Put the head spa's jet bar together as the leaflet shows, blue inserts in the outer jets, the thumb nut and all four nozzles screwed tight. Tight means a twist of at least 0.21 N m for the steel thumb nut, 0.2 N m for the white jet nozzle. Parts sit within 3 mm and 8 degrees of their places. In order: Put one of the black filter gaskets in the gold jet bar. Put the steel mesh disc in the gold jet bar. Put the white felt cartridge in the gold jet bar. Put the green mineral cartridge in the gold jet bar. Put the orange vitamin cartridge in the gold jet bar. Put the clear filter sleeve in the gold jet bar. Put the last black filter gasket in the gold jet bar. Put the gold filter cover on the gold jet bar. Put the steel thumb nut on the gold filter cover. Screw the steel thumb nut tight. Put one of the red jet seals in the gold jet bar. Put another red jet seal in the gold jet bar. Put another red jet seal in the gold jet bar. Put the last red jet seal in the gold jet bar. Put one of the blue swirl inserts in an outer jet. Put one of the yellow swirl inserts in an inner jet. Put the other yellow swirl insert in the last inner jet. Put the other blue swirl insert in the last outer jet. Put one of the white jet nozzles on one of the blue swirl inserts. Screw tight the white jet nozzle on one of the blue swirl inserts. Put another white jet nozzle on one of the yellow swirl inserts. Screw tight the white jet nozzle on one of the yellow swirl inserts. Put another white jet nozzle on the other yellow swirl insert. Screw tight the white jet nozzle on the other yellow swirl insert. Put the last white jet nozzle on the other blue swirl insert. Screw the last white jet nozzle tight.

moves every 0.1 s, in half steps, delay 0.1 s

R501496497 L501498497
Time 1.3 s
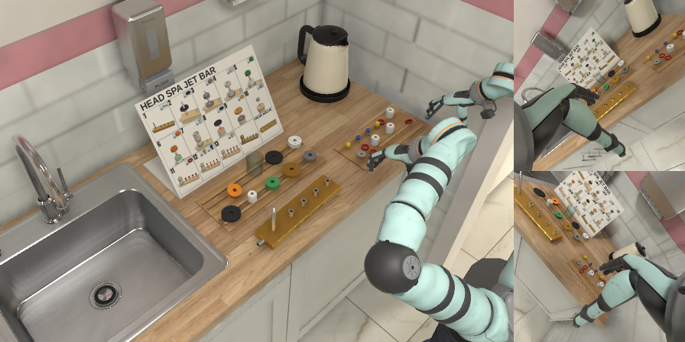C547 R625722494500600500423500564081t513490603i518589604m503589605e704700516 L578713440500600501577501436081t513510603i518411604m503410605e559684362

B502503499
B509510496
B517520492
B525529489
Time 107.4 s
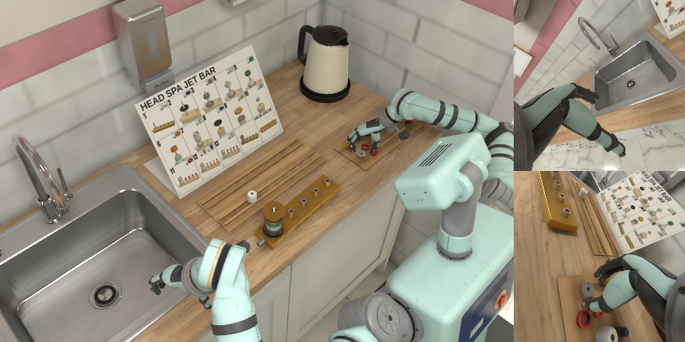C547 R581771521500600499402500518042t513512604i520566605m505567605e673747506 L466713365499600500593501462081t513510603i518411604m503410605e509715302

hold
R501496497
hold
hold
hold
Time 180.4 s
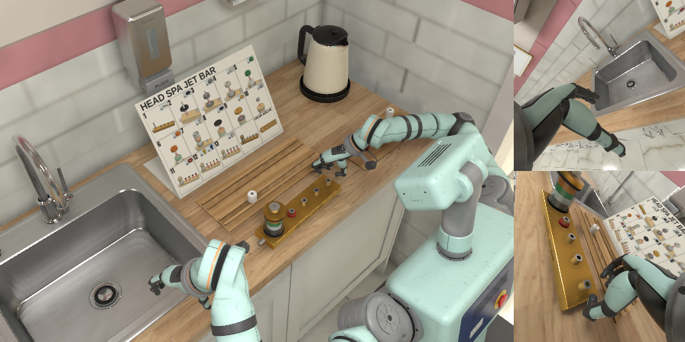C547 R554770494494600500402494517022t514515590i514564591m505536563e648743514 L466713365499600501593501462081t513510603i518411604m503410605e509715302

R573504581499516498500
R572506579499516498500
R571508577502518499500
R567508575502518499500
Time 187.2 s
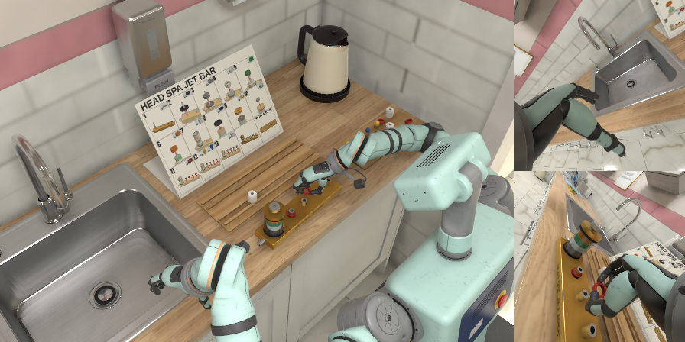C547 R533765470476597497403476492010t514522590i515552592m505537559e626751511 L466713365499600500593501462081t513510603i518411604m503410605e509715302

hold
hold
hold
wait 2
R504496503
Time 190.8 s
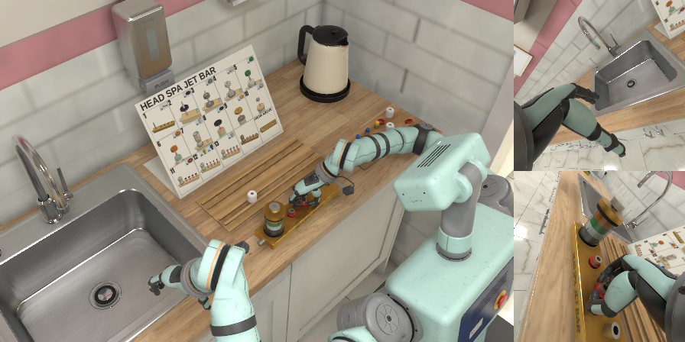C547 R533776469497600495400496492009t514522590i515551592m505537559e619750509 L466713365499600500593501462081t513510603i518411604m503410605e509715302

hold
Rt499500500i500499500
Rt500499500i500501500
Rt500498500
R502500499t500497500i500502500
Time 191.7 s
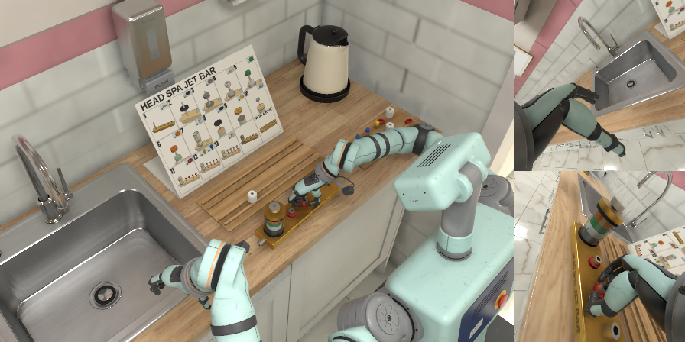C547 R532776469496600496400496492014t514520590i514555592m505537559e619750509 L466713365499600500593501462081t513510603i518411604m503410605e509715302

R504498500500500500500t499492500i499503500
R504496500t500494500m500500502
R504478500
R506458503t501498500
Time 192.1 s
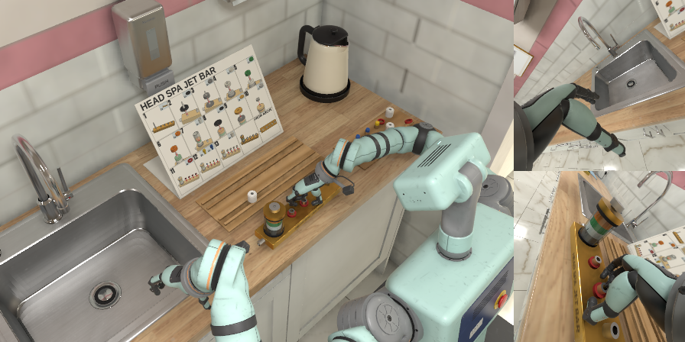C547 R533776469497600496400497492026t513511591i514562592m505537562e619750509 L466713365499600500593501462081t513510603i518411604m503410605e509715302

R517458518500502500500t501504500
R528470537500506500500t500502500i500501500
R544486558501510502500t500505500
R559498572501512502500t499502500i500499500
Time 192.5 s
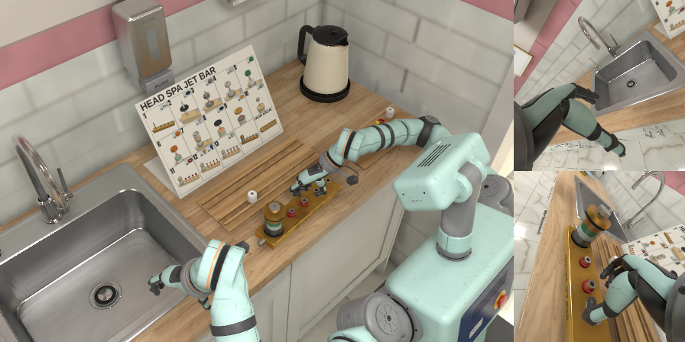C547 R536768473497600496400496494025t514512591i514562592m505537562e623744512 L466713365499600501593501462081t513510603i518411604m503410605e509715302

R565500578500512500500m500500498e583502508
R563500579502514499500i500501500m500499500e581500505
R563500579502514499500t501501500
R565500578502512499500m500500501
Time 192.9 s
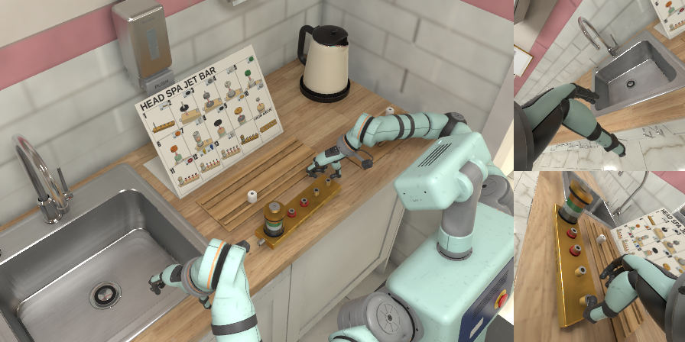C547 R550769492495600497400495506023t513514591i514562592m505536562e646743514 L466713365499600500593501462081t513510603i518411604m503410605e509715302

R565500578502512499500
R564502577500514500500
R562502578500514500500
R563500579502512499500
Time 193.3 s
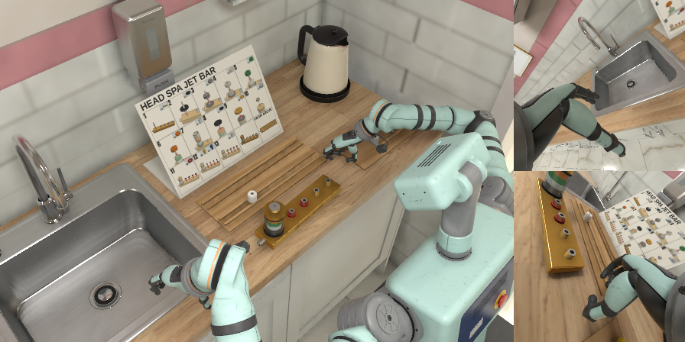C547 R563769508495600498401495514023t514515591i514563592m505537562e660741512 L466713365499600501593501462081t513510603i518411604m503410605e509715302

R564500577502512499500
R565500574502514499500
R562500573502514499500
R556502572502514499500
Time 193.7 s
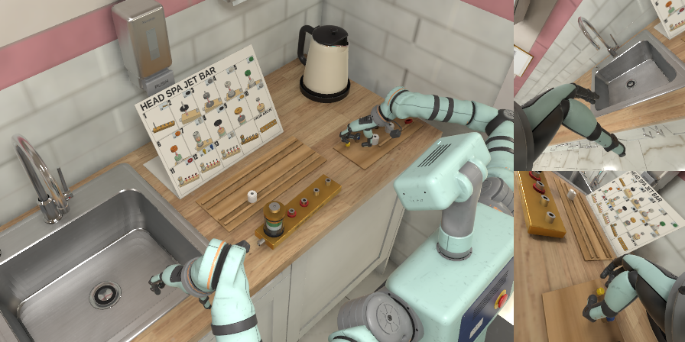C547 R577770525495600499403495524023t514515591i514563592m505537562e673736507 L466713365499600500593501462081t513510603i518411604m503410605e509715302

R556506574502512499500
R559506577502512499500
R562504578502514499500
R560502574503514501500
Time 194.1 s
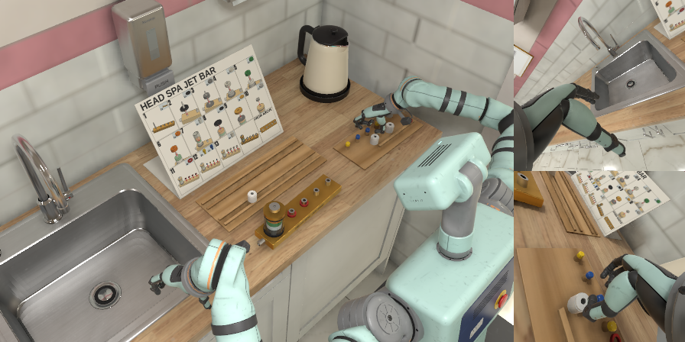C547 R589771542495600500406495533023t514515591i514563592m505537562e680733504 L466713365499600500593501462081t513510603i518411604m503410605e509715302

R554502568503512501500
R547506559502512499500
R531512538
R515514519
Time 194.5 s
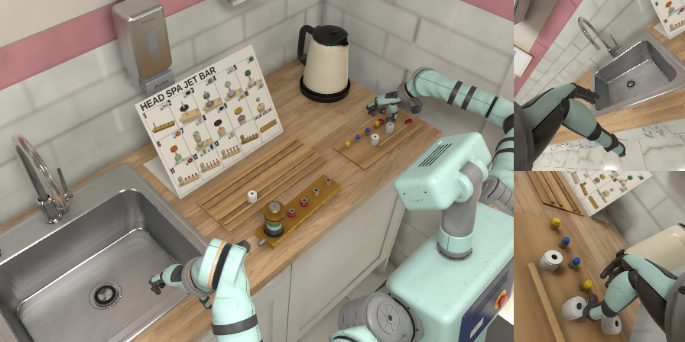C547 R601773558495600501409495542023t514515591i514563592m505537562e682733503 L466713365499600500593502462081t513510603i518411604m503410605e509715302

R507508508
hold
R501498497
hold
hold
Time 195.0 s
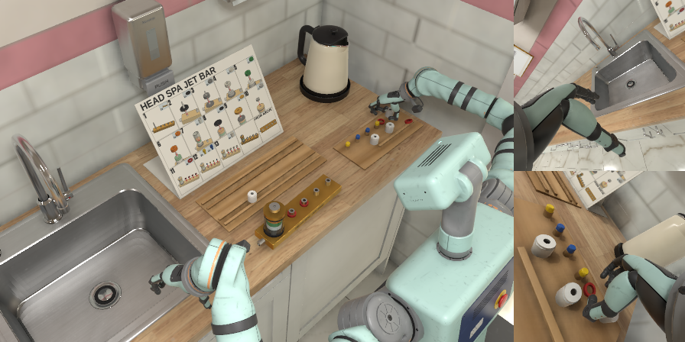C547 R603775561495600501410495543023t514515591i514563592m505537562e681734503 L466713365499600500593501462081t513510603i518411604m503410605e509715302

hold
R501496497
R498496497
hold
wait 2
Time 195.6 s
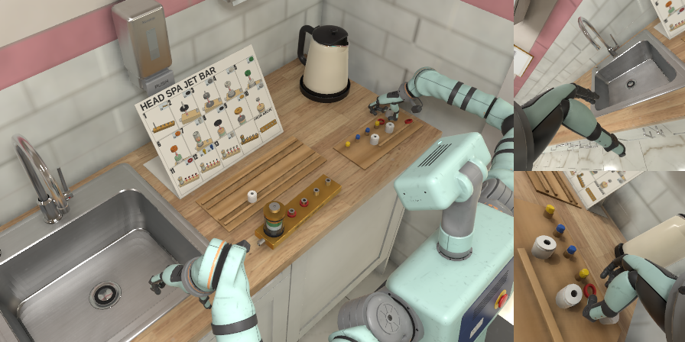C547 R603775561495600501410495543023t514515591i514563592m505537562e681734503 L466713365499600500593501462081t513510603i518411604m503410605e509715302

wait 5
R503510501
R503524501
R504528500
R503524498
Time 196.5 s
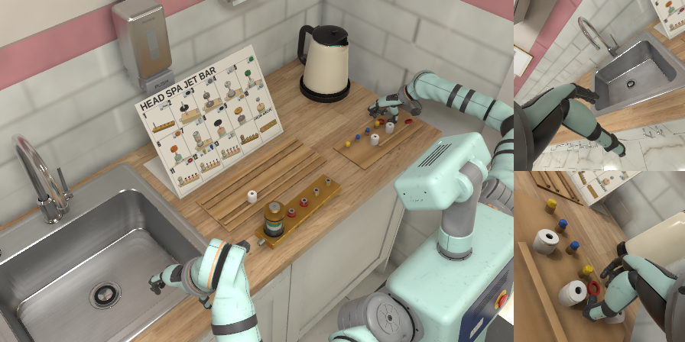C547 R603779561495600501410495543023t514515591i514563592m505537562e681736503 L466713365499600500593501462081t513510603i518411604m503410605e509715302

R502512499
hold
hold
Rt500502500i500497500
Rt501504500i501495500
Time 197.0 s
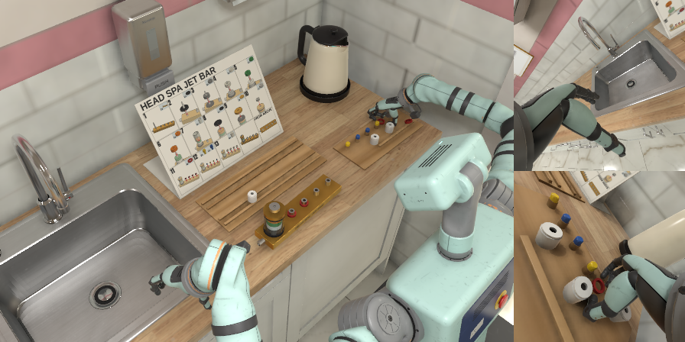C547 R603781561495600502410495543022t513515590i514563592m505537562e681737503 L466713365499600500593502462081t513510603i518411604m503410605e509715302

hold
Ri501495500
Rt500504501i500495500
Ri500495500
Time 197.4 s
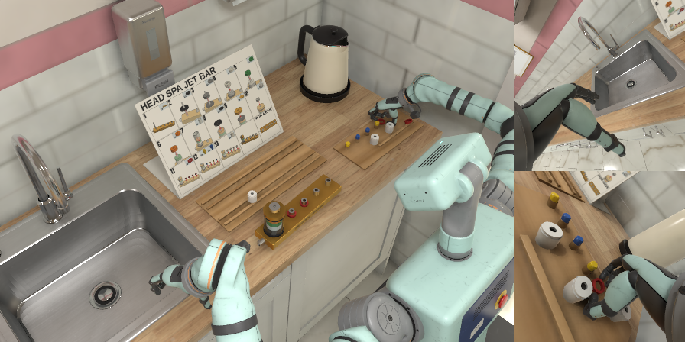C547 R603781561495600502410495543017t514517590i514558592m505537562e681737503 L466713365499600500593501462081t513510603i518411604m503410605e509715302

R501502497t500503501i500495500
Rt501503500i501495500
Rt501500500i500499499
R500502500i500499499m500500499
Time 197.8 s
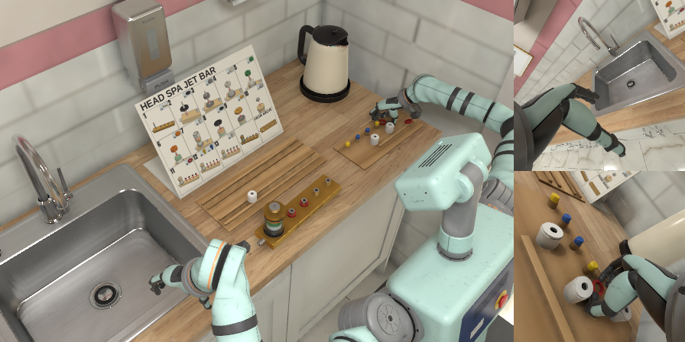C547 R603781561495600502410495543013t513520590i515553592m505537562e681737503 L466713365499600500593502462081t513510603i518411604m503410605e509715302

R501502502m500500498
R500502500t500501500i500498499m500500497
hold
hold
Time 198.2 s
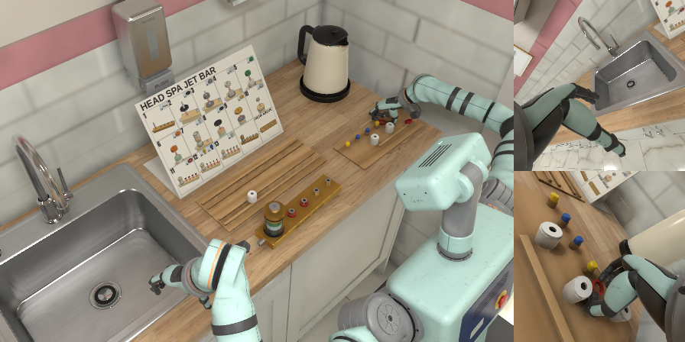C547 R603781561495600502410495543013t514520590i515554591m505537560e681738503 L466713365499600500593501462081t513510603i518411604m503410605e509715302

hold
R503492501
R503480501
R502470499
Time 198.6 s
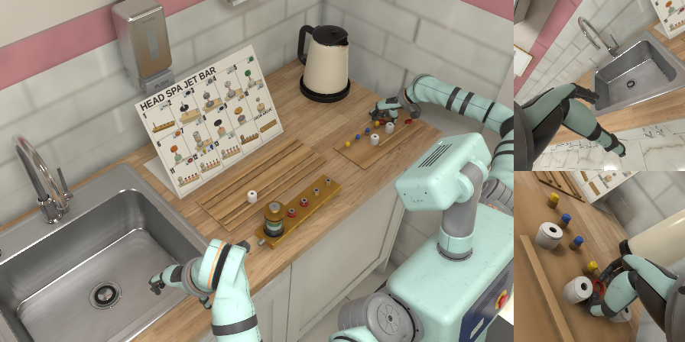C547 R603781561495600501410495543012t514520590i515554591m505537559e681737503 L466713365499600500593501462081t513510603i518411604m503410605e509715302

R498466492
R485464474501496502500
R472466454500492504500
R457466435500488504500
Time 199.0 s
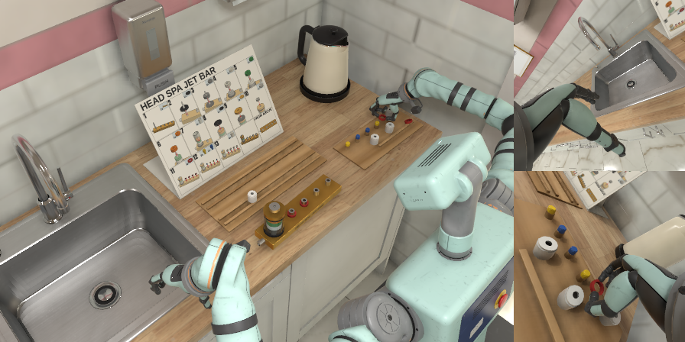C547 R602774559495600502409494541012t514520590i515554591m505537559e681734503 L466713365499600500593502462081t513510603i518411604m503410605e509715302

R446466425500486504500
R443464420501486506500
R443464420499484507500
R442466422499484507500
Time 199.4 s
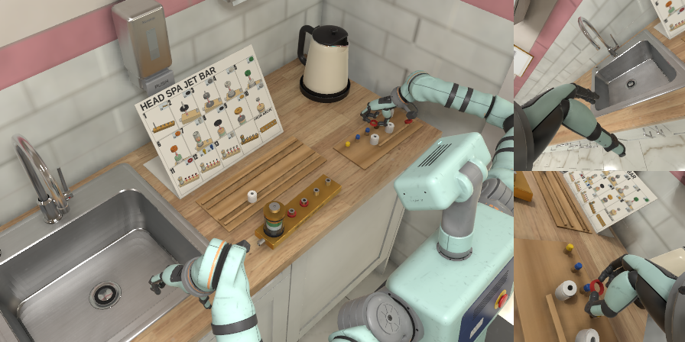C547 R590767543491600502406491533012t514520590i515554591m505537559e681731503 L466713365499600500593501462081t513510603i518411604m503410605e509715302

R443474424499484507500
R442478422499484507500
R441482420499486507500
R441488420501486506500
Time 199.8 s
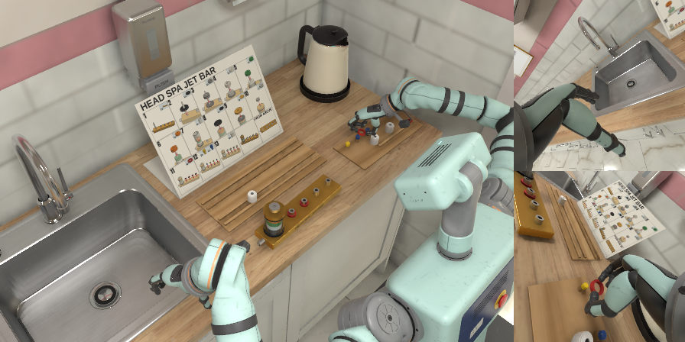C547 R577762526486599501403486521012t514520590i515554591m505537559e676733506 L466713365499600500593501462081t513510603i518411604m503410605e509715302

R442492422501484506500
R441494420499484507500
R440498419499484507500
R444502417501486506500
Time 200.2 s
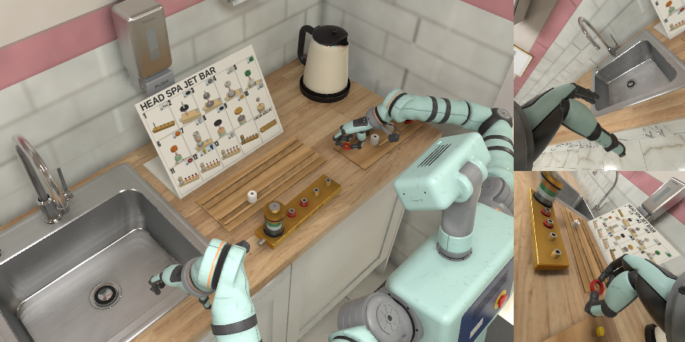C547 R561760506482598500402482509012t514520590i515554591m505537559e662739512 L466713365499600500593501462081t513510603i518411604m503410605e509715302

R448502417501486506500
R449502421499486507500e430534507
R452504431499486507500
R461508444500488504500
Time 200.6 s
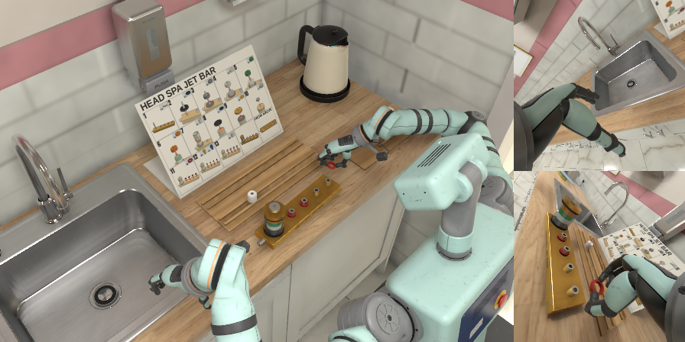C547 R550761491478598499402478499012t514520590i515553591m505537559e650744513 L466713365499600500593501462081t513510603i518411604m503410605e509715302

R474508457500490504500
R483508470
R488508479
R493514488
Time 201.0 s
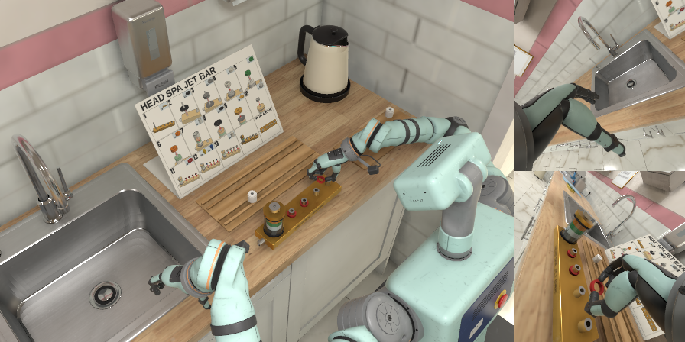C547 R543764481476597497403476492012t514520590i515553591m505537559e641748513 L466713365499600500593501462081t513510603i518411604m503410605e509715302

R498516497
R500510500
hold
hold
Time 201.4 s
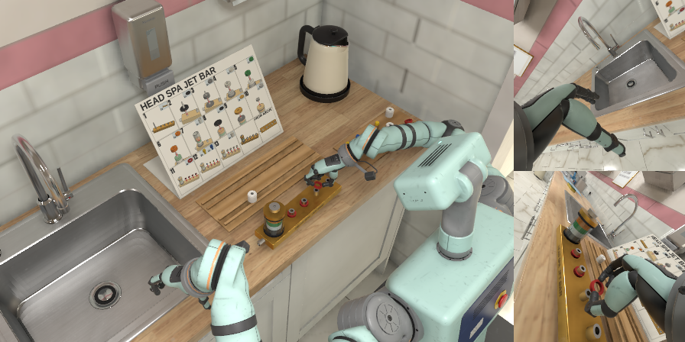C547 R541767479476597497403475492012t514520590i515553591m505537559e639750513 L466713365499600500593501462081t513510603i518411604m503410605e509715302

hold
hold
hold
R505496502
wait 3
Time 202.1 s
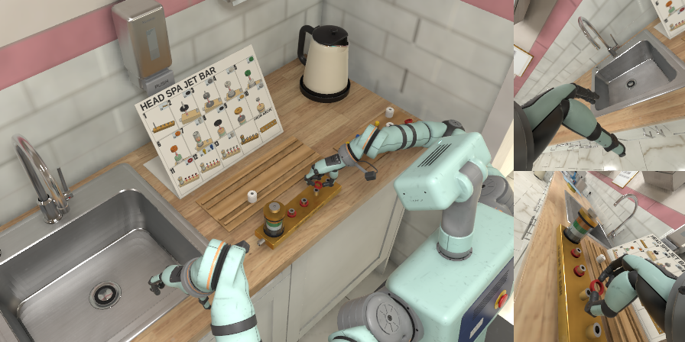C547 R542767479475597497403475492012t514520590i515553591m505537559e639750513 L466713365499600500593501462081t513510603i518411604m503410605e509715302

R502498499
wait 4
R503506501501500497500
R503514501501500493500
R503516501501500493500
R502514499502500495500
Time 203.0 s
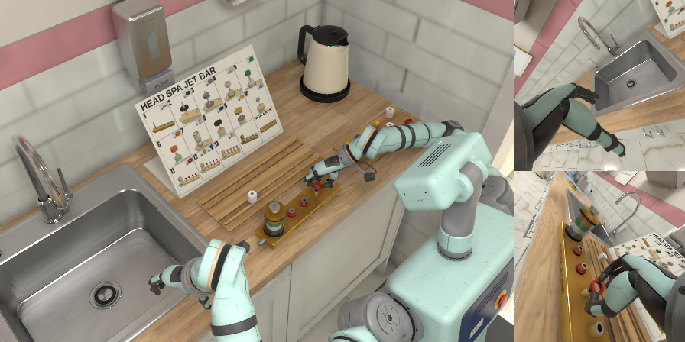C547 R542769480479598497403479492012t514520590i515553591m505537559e639750513 L466713365499600500593501462081t513510603i518411604m503410605e509715302

R502510499
R503508501
R501504502
R498500501
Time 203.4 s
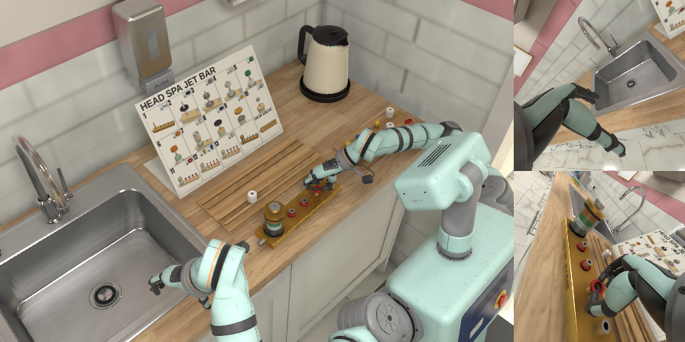C547 R542772480481598498402480492012t514520590i515553591m505537559e638752512 L466713365499600500593501462081t513510603i518411604m503410605e509715302

R497498499
R497498499
R499498498
R502500499i500499500m500500499
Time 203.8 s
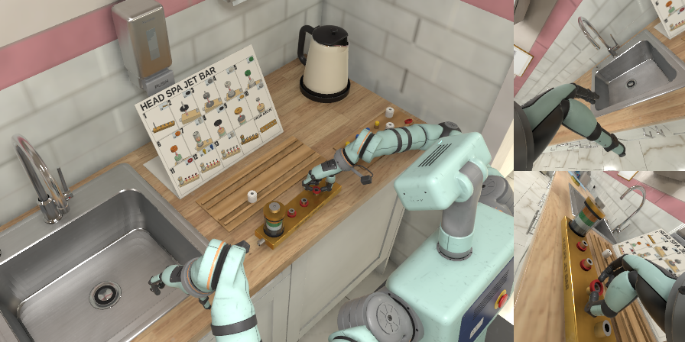C547 R541772480481598498402481492012t514520590i515553591m505537559e637752512 L466713365499600500593501462081t513510603i518411604m503410605e509715302

R502502499
R502504499501500497500t500501499
R503504498500500488500
R504506500503500480500
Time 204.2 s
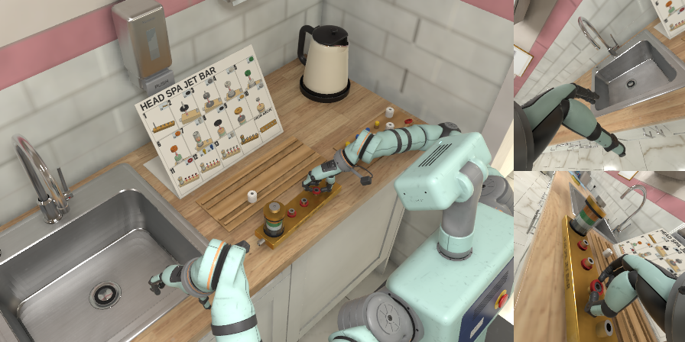C547 R541773480481598498402481492012t514520590i515553591m505537558e637752512 L466713365499600500593501462081t513510603i518411604m503410605e509715302

R503510501502500476500
R500510500502500476500
R503504501501500486500
R504498500
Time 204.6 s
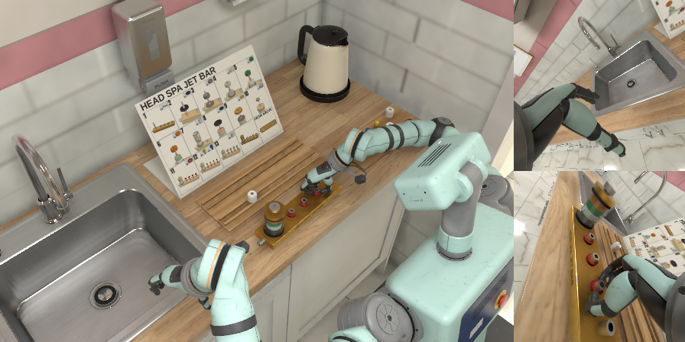C547 R542776480498600500400498492012t514521590i515554591m505537558e631747513 L466713365499600500593501462081t513510603i518411604m503410605e509715302

hold
hold
hold
R502498499500498500500i500499500
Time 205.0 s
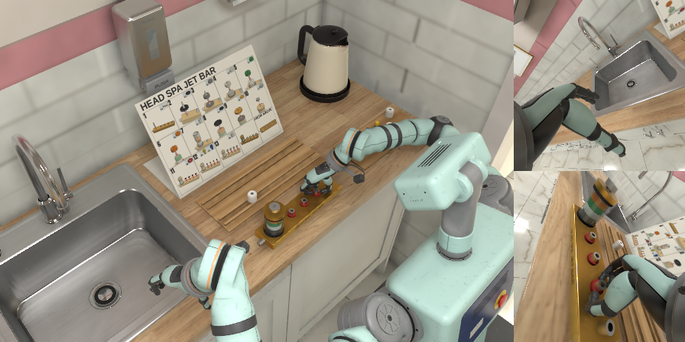C547 R542776480500600500400500492012t514521590i515554591m505537558e630746513 L466713365499600500593501462081t513510603i518411604m503410605e509715302

Rt500499500i500501500
R503498501500500500500t500498500i500502500
Rt500497500i500503500
Rt500497500i500503500
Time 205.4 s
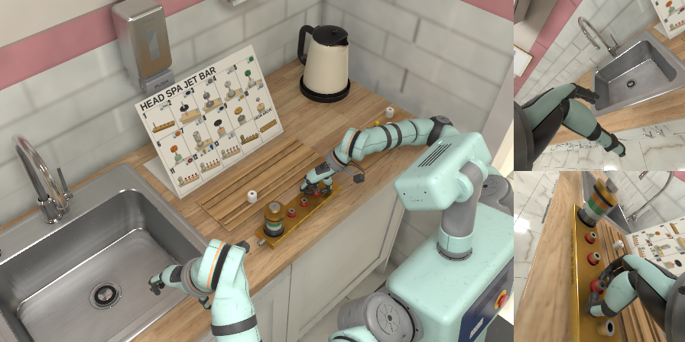C547 R542776480501600500400501491014t514519590i515555591m505537558e630746513 L466713365499600500593501462081t513510603i518411604m503410605e509715302

Rt499496500i499505500
Rt500499500i499505500
R502494499
R502476499i499503501
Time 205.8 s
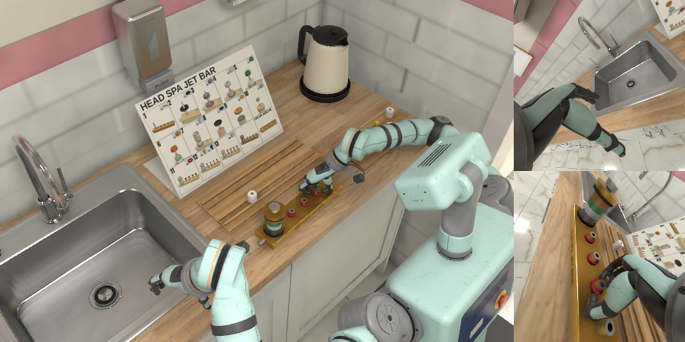C547 R542776480501600500400501492019t513516590i514559591m505537558e630746513 L466713365499600500593501462081t513510603i518411604m503410605e509715302

R505458502500502500500i499503500m500500501
R519456513499506498500i500502500m500500503
R532466528500514496500t500499501
R547480542501524493500m500500503
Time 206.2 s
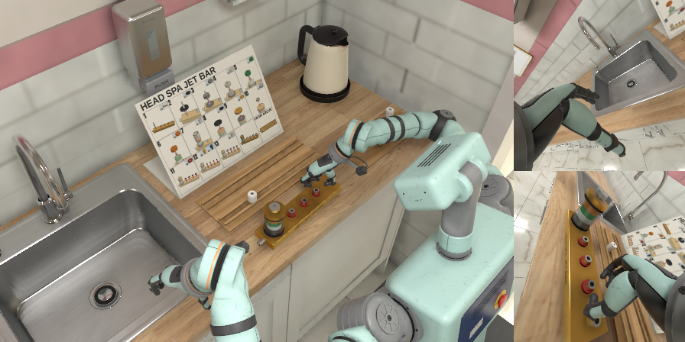C547 R544769482502600500400502495020t514517590i514562591m505536560e631741513 L466713365499600500593501462081t513510603i518411604m503410605e509715302

R558492554501530490500
R565498562500534488500e558480502
R568500567499536487500t500499500i500501500
R568500567499534487500
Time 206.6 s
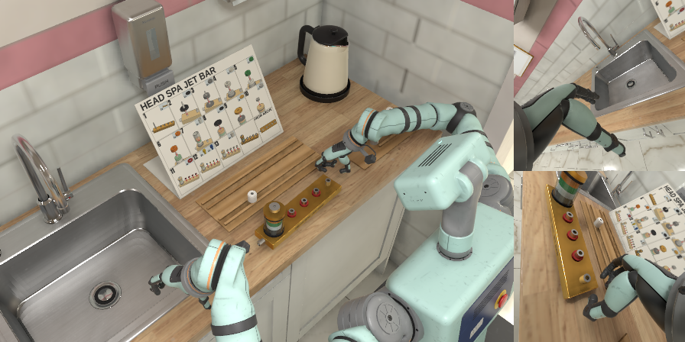C547 R559768496510599498403510522021t513516591i514563591m505536562e647734514 L466713365499600500593501462081t513510603i518411604m503410605e509715302

R566500564500534488500
R567500561502536487500
R567498561502536487500
R568496563500534488500
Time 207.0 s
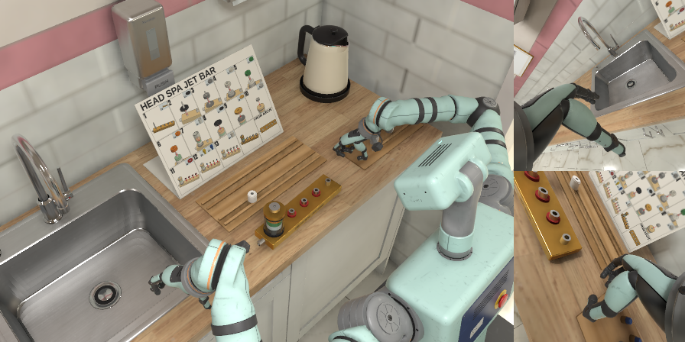C547 R574768510518598494414518547022t513515591i514563591m505536562e659728512 L466713365499600500593501462081t513510603i518411604m503410605e509715302

R570496564499534487500
R571496565501536486500
R570498564502534487500
R571498561500534488500
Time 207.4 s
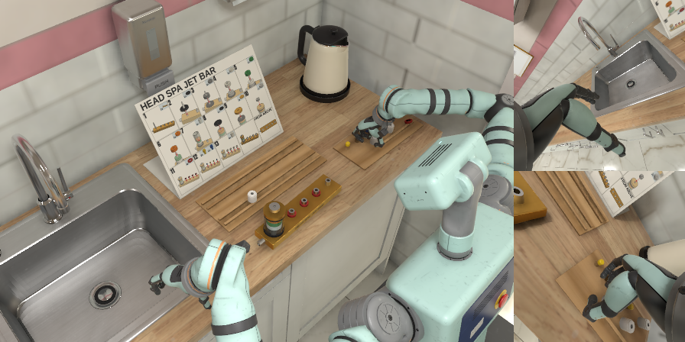C547 R589768525524596488432526568023t513515591i514563591m505536562e669723508 L466713365499600500593501462081t513510603i518411604m503410605e509715302

R573498560500536488500
R571500561502534487500
R569500562501534486500
R569500565501534486500
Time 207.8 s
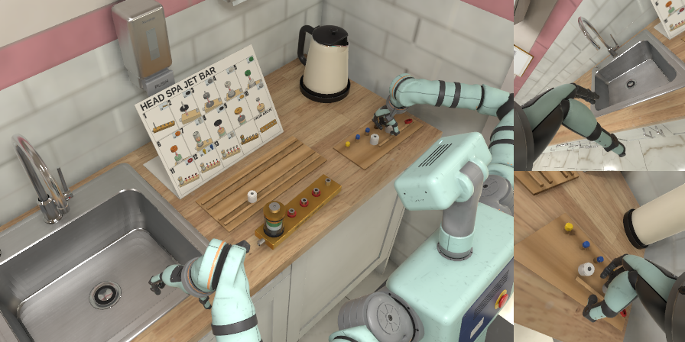C547 R603768537528594482452531582023t513515591i514563591m505536562e674720506 L466713365499600500593501462081t513510603i518411604m503410605e509715302

R568498567502536487500
R566498564502536487500
R561498560502534487500
R553498553500532488500
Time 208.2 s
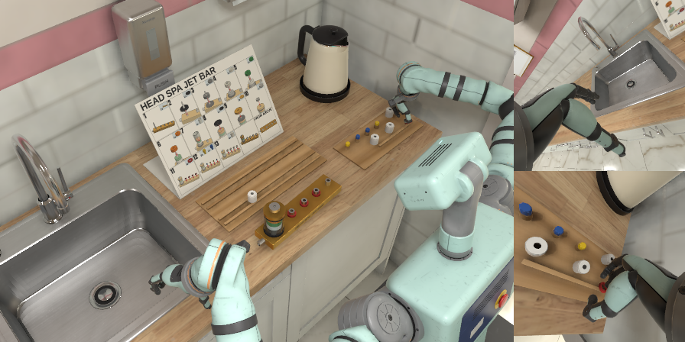C547 R618768551531591473479534592023t513515591i514564591m505536562e675720505 L466713365499600500593501462081t513510603i518411604m503410605e509715302

R542502543501528490500
R528508530503516494500
R516512516
R509506504
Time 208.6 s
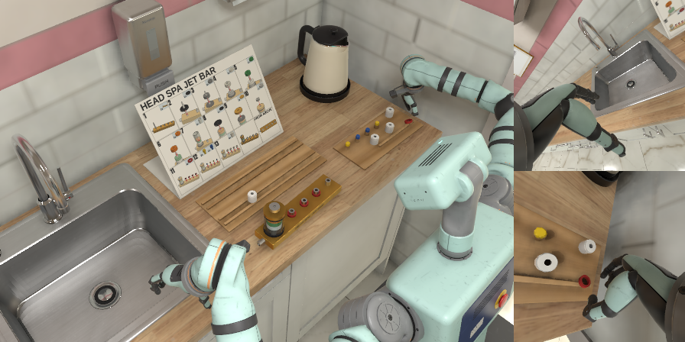C547 R627770559531589468497535594023t513515591i514563591m505536562e673721506 L466713366499600500593501462081t513510603i518411604m503410605e509715302

R503498498500500500500
hold
R499498498
hold
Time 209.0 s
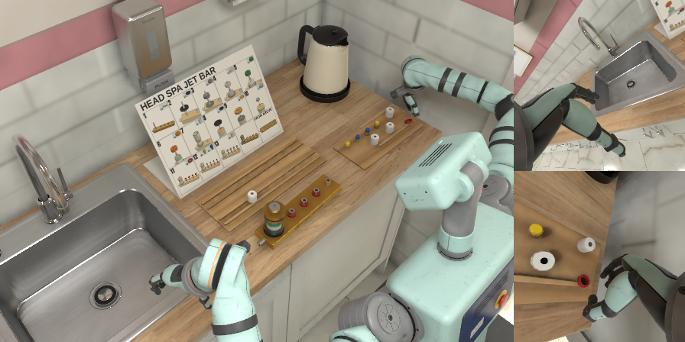C547 R627770560531589468497535594023t513515591i514563591m505536562e673722506 L466713365499600500593502462081t513510603i518411604m503410605e509715302

hold
hold
R501498497
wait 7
R499508498
